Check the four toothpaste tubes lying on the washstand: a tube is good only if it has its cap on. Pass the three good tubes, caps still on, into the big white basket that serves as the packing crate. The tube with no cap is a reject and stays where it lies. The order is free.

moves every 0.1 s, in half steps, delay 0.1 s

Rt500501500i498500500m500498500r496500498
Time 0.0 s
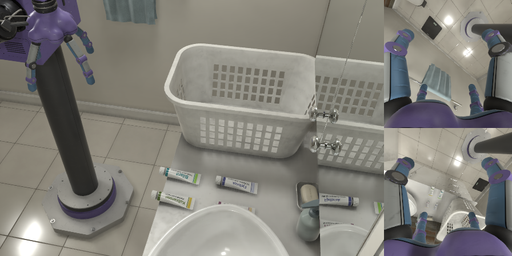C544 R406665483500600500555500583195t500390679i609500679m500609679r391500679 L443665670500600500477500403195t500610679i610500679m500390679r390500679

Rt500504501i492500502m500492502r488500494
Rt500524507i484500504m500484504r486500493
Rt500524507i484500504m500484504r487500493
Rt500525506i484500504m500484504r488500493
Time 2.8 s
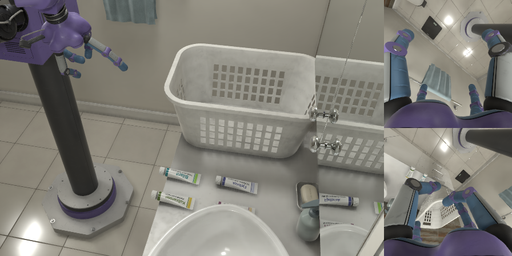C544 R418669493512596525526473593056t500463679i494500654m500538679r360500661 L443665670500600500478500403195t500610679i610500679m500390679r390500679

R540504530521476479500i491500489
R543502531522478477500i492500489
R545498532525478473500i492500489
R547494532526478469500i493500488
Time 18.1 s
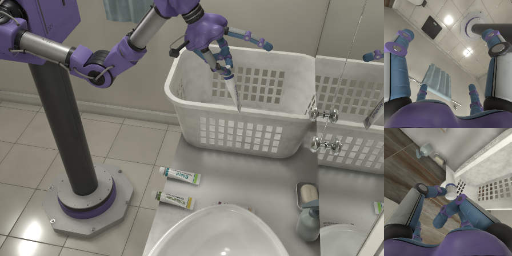C544 R527672494553584487524500597021t500482675i474500613m503523680r360500661 L443665670500600500478500403195t500610679i610500679m500390679r390500679

R554516596498510494500
R558532589498510494500
R562552573498506494500
R562568560498504494500
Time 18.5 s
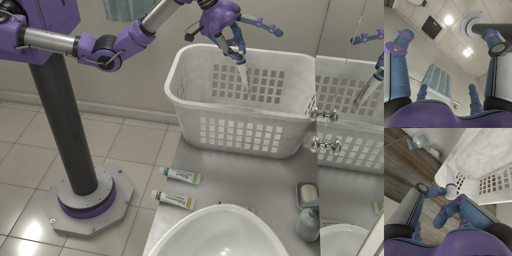C544 R539674515554582483531500595021t500482675i474500613m503523680r360500661 L443665670500600501478501403195t500610679i610500679m500390679r390500679

R558584541498502494500
R556592527498500494500
R553600511498498494500
R549604502498500494500
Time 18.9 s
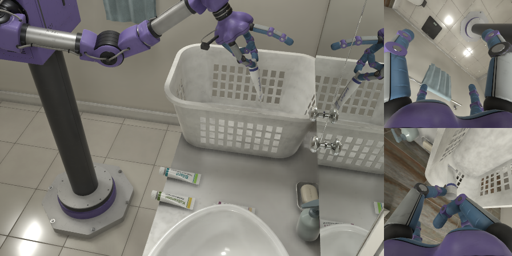C544 R551691525556581481533500595021t500482675i474500613m503523680r360500661 L443665670500600500478500403195t500610679i610500679m500390679r390500679

R547606496498500494500
R547606496
R542604493498500494500
R534602496
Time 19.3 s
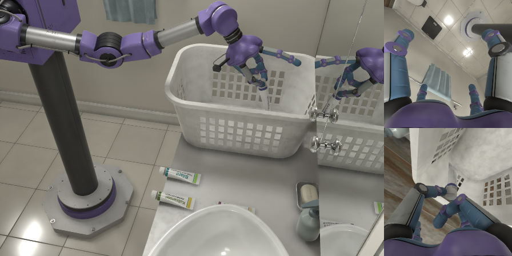C544 R562713525557579480532500595021t500482675i474500613m503523680r360500661 L443665670500600500478500403195t500610679i610500679m500390679r390500679

R524600497500500494500
R518596497500498494500
R510594497498498494500
R500588500499500496500
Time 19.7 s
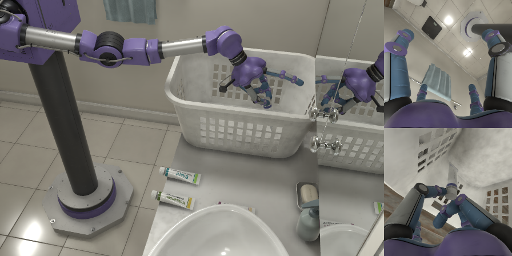C544 R568733525560578480532500595021t500482675i474500613m503523680r360500661 L443665670500600500478500403195t500610679i610500679m500390679r390500679

R483570505504500507500
R469546507507500517500
R461522510509500522500
R458514513508500527500
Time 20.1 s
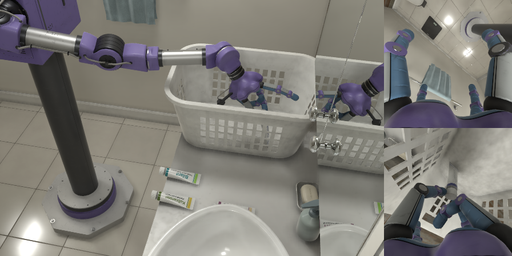C544 R565748526556581481532500595021t500482675i474500613m503523680r360500661 L443665670500600500478500403195t500610679i610500679m500390679r390500679

R456512513508500527500
R452516515511500528500
R446526516511500528500
R445530517509500529500
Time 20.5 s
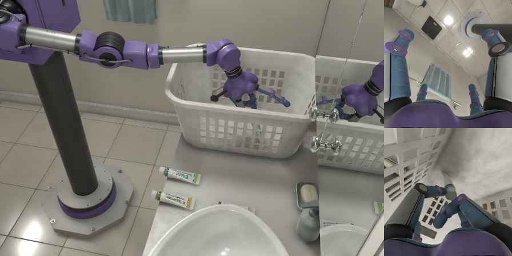C544 R555752530540591487532500595021t500482675i474500613m503523680r360500661 L443665670500600500478500403195t500610679i610500679m500390679r390500679

R443546518508500527500
R446550516508500525500
R452556515508500520500
R464550511507500515500
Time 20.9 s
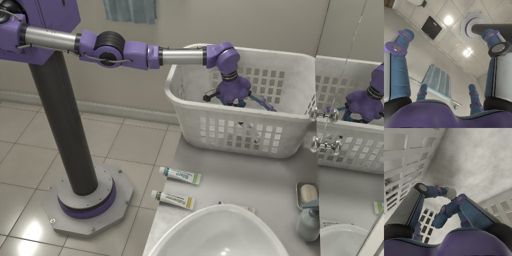C544 R543761534523597492532500595019t500483675i474500613m502522680r360500661 L443665670500600500478500403195t500610679i610500679m500390679r390500679

R471556507503500510500t500492506m498507504
R480554504t500491506m498509505
R485552505
R491546505t500497501
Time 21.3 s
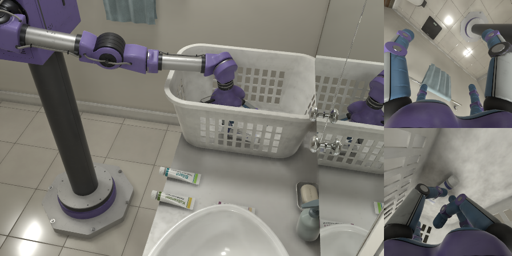C544 R537772535516599494532500595014t500483676i474500613m500517678r360500661 L443665670500600500478500403195t500610679i610500679m500390679r390500679

R496528501499500498500t500499500m500501500
Rt500499501
hold
Rt500498501
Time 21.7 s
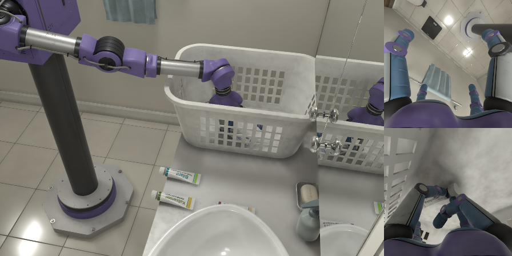C544 R536777536517598494532500595018t500483675i474500613m499520679r360500661 L443665670500600500478500403195t500610679i610500679m500390679r390500679

Rm504499500
Rm506499500
Rm506497499
R498502501m506495497
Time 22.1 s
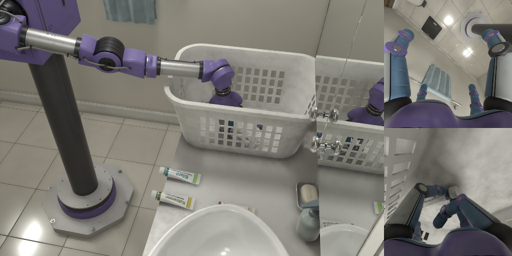C544 R536778536517598494532500595022t500481676i474500613m499522680r360500661 L443665670500600500478500403195t500610679i610500679m500390679r390500679

Rm504491496
Rm501489494
Rt500501500m497487494
Rm494489494
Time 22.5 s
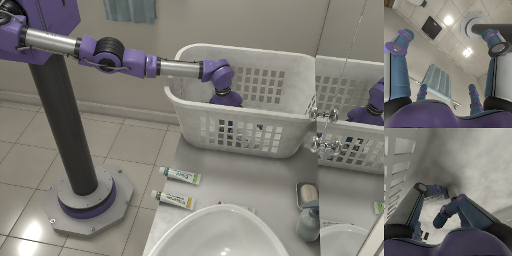C544 R536778536517598494532500595021t500479677i474500613m503520679r360500661 L443665670500600500478500403195t500610679i610500679m500390679r390500679

Rm493491495
Rt500502499m494495497
Rm498500500
Rm504505503
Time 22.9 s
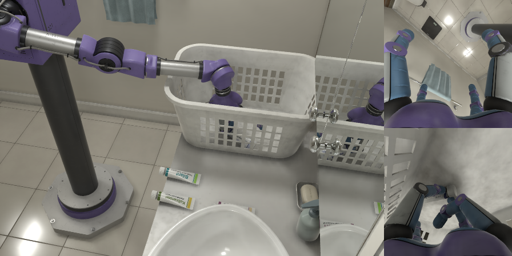C544 R536778536517598494532500595017t500478678i474500613m495515676r360500661 L443665670500600500478500403195t500610679i610500679m500390679r390500679

Rt500505496m510510505
Rt500508495m511512506
Rt500509494m511511504
Rt500510494m510505502
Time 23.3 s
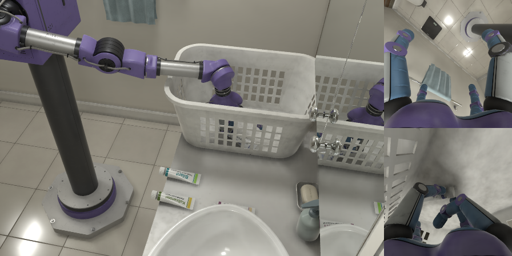C544 R536778536517598494532500595024t500480677i474500613m500524681r360500661 L443665670500600500478500403195t500610679i610500679m500390679r390500679

Rt500506496m505495498
Rt500504498m500488495
hold
hold
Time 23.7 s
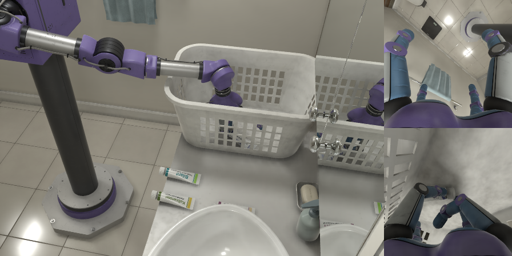C544 R536778536517598494532500595027t500482675i474500613m507529683r360500661 L443665670500600500478500403195t500610679i610500679m500390679r390500679

Rt500504498
Rt500506497
Rt500508496
Rt500510494
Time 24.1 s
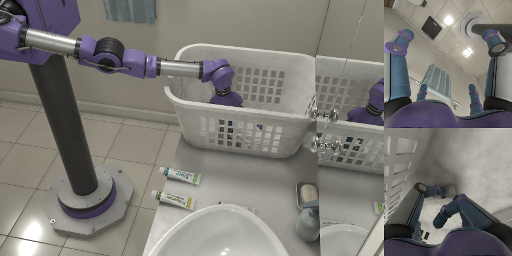C544 R536778536517598494532500595025t500481676i474500613m507526681r360500661 L443665670500600500478500403195t500610679i610500679m500390679r390500679

Rt500510493
hold
hold
hold
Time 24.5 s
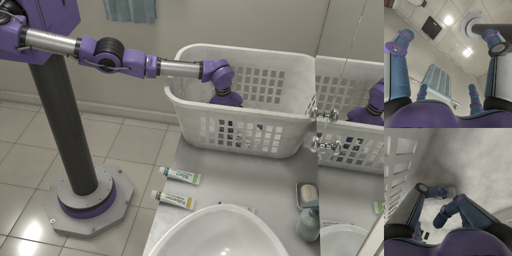C544 R536778536517598494532500595023t500484674i474500613m507527682r360500661 L443665670500600500478500403195t500610679i610500679m500390679r390500679

hold
hold
hold
hold
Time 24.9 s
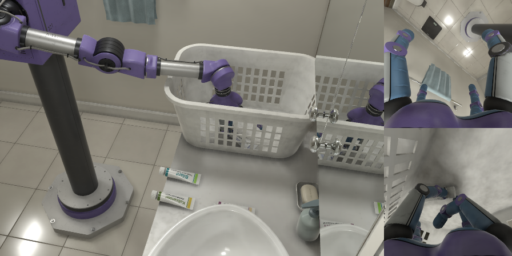C544 R536778535517598494532500595022t500485673i474500613m506527682r360500661 L443665670500600500478500403195t500610679i610500679m500390679r390500679

hold
hold
hold
hold
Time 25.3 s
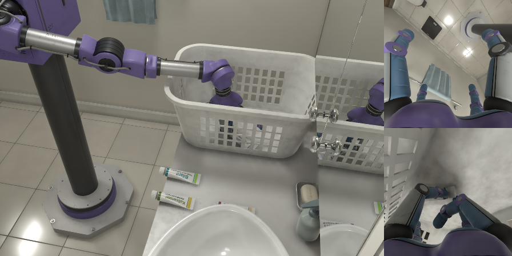C544 R536778535517598494532500595020t500486672i474500613m506526681r360500661 L443665670500600500478500403195t500610679i610500679m500390679r390500679

hold
hold
hold
Rt500497501
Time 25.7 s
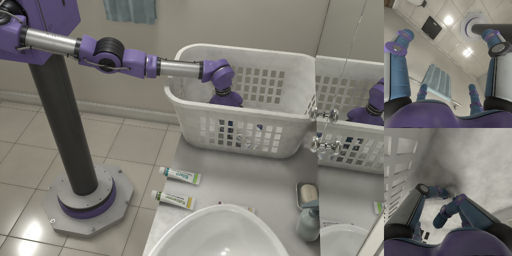C544 R536778535517598494532500595020t500486672i474500613m506526681r360500661 L443665670500600500478500403195t500610679i610500679m500390679r390500679

Rt500496500
Rt500496500
Rt500500501
Rt500503500
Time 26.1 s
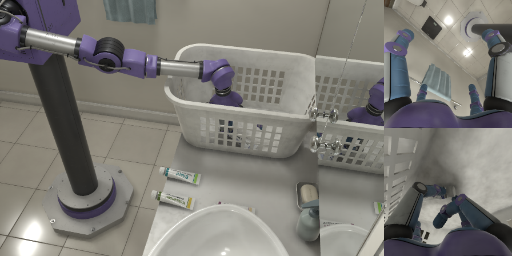C544 R536778536517598494532500595024t500479675i474500613m505523680r360500661 L443665670500600500478500403195t500610679i610500679m500390679r390500679

Rt500506497
hold
Rt500505497
hold
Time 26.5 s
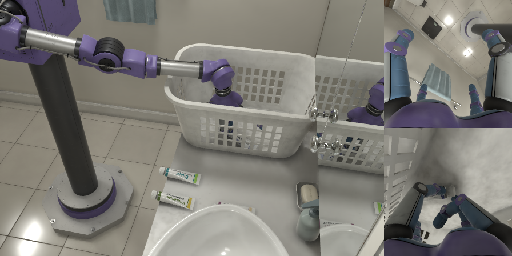C544 R536778535517598494532500595023t500479676i474500613m505522680r360500661 L443665670500600500478500403195t500610679i610500679m500390679r390500679

Rt500504499
Rt500503500
Rt500502501
Rt500501501
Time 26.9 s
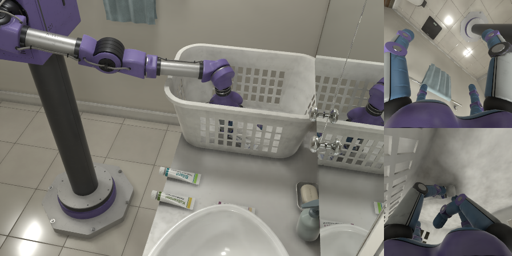C544 R536778535517598494532500595023t500479677i474500613m506522680r360500661 L443665670500600500478500403195t500610679i610500679m500390679r390500679

Rt500501500
hold
hold
hold
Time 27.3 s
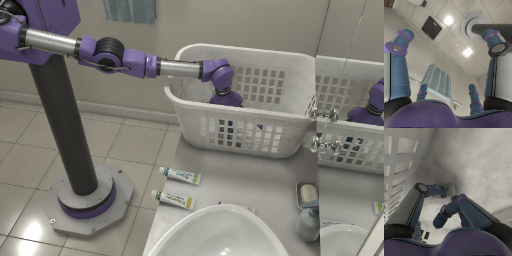C544 R536778536517598494532500595024t500478679i474500613m505521679r360500661 L443665670500600500478500403195t500610679i610500679m500390679r390500679

hold
hold
hold
hold
hold
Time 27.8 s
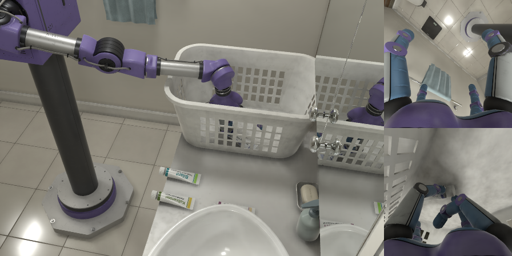C544 R536778536517598494532500595024t500477679i474500613m505521679r360500661 L443665670500600500478500403195t500610679i610500679m500390679r390500679

hold
hold
hold
hold
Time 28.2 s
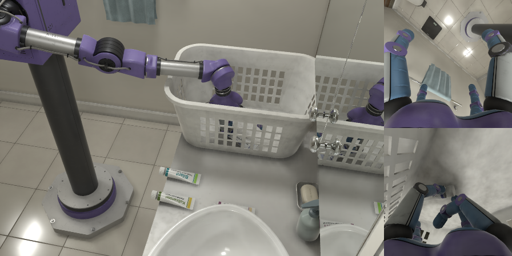C544 R536778535517598494532500595025t500477679i474500613m505521679r360500661 L443665670500600500478500403195t500610679i610500679m500390679r390500679

hold
hold
hold
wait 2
R497500503
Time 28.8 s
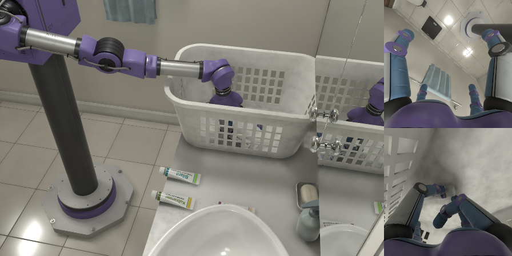C544 R536778535517598494532500595024t500477679i474500613m505520679r360500661 L443665670500600500478500403195t500610679i610500679m500390679r390500679

R499484502
R501468502
R503460503t500504497m501497498
R503462503t500504498
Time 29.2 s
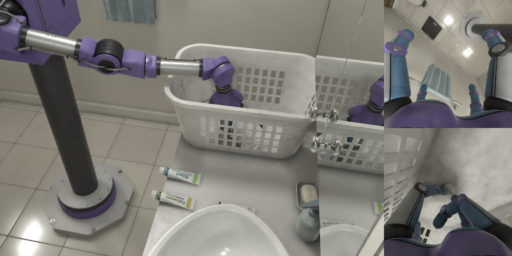C544 R536773535517598494532500595022t500477679i474500613m506519678r360500661 L443665670500600500478500403195t500610679i610500679m500390679r390500679

R501474504
Rm500499500
hold
hold
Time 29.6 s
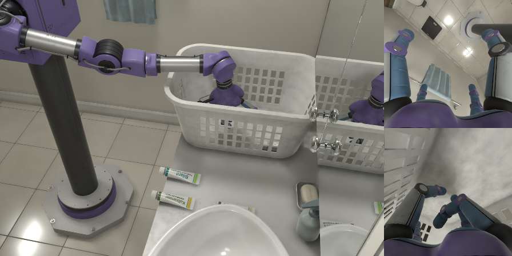C544 R536769536517598494532500595017t500481677i474500613m506517677r360500661 L443665670500600500478500403195t500610679i610500679m500390679r390500679

hold
Rt500488501m494507500
hold
Rt500488501
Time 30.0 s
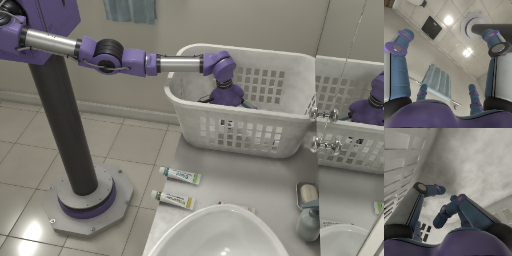C544 R536769536517598494532500595025t500475677i474500613m503519677r360500661 L443665670500600500478500403195t500610679i610500679m500390679r390500679

Rt500494499m498507500
Rm499507500
Rm500508501
Rm500510502
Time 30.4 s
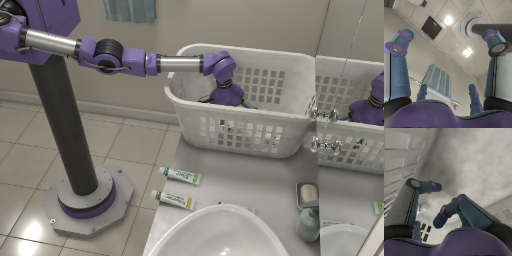C544 R536769536517598494532500595042t500466677i474500613m500528677r360500661 L443665670500600500478500403195t500610679i610500679m500390679r390500679

Rm500508502
Rt500498502
Rt500497502
hold
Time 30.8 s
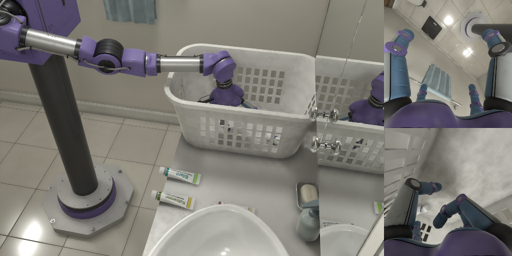C544 R536769536517598494532500595052t500465678i474500613m500536679r360500661 L443665670500600500478500403195t500610679i610500679m500390679r390500679

Rm500501500
hold
R502492499
R504470499
R504444499501500502500
R504418499501500504500
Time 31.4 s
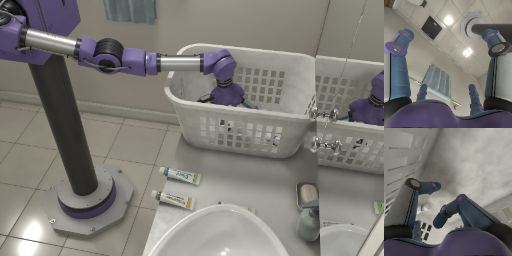C544 R537767536517598494532500595054t500463679i474500613m500537679r360500661 L443665670500600500478500403195t500610679i610500679m500390679r390500679

R504400499
R502390499500498500500
R500390500499496496500
R498390501497494490500
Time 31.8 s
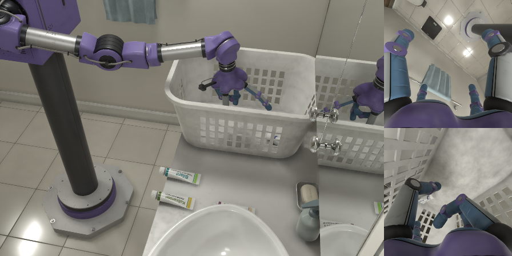C544 R538747535516598495532500595054t500463679i474500613m500537679r360500661 L443665670500600500478500403195t500610679i610500679m500390679r390500679

R494392500495492485500
R490392501495490483500
R487392498495490483500
R481394487495490483500
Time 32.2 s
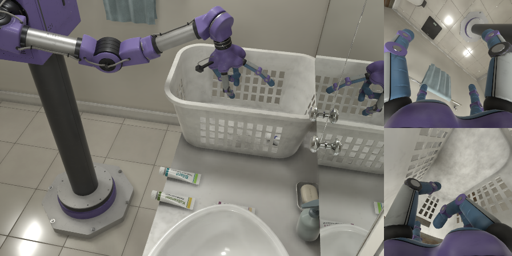C544 R537723535527596493526499596054t500463679i474500613m500537679r360500661 L443665670500600500478500403195t500610679i610500679m500390679r390500679

R472404471495490483500
R461418449495492485500
R452436431496496487500
R446456418497498490500
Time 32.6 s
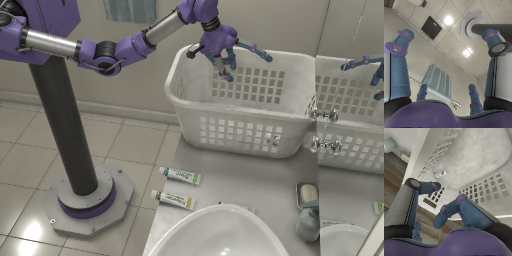C544 R532703530541591492520500598054t500463679i474500613m500537679r360500661 L443665670500600500478500403195t500610679i610500679m500390679r390500679

R443476409498500494500
R444490404499500496500
R442500405499500498500
R442502405499500498500
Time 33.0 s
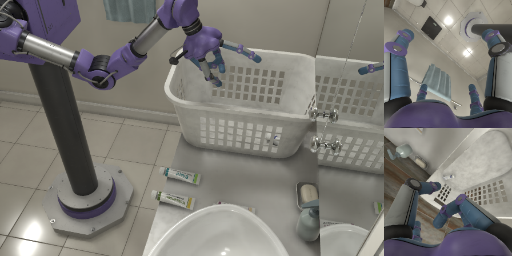C544 R520696511547588491519500598054t500463679i474500613m500537679r360500661 L443665670500600500478500403195t500610679i610500679m500390679r390500679

R442506405499500496500
R438514406499500496500
R436526413501500498500
R434542422499500498500
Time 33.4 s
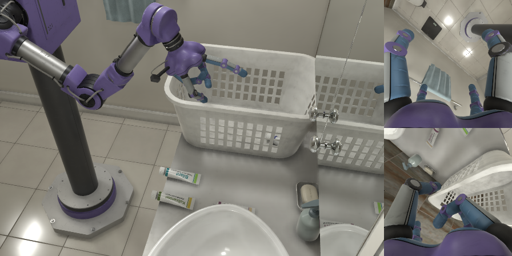C544 R508697492550586490519500598054t500463679i474500613m500537679r360500661 L443665670500600500478500403195t500610679i610500679m500390679r390500679

R434558434501500502500
R437572452503500510500
R443584469505500515500
R448594487503500518500
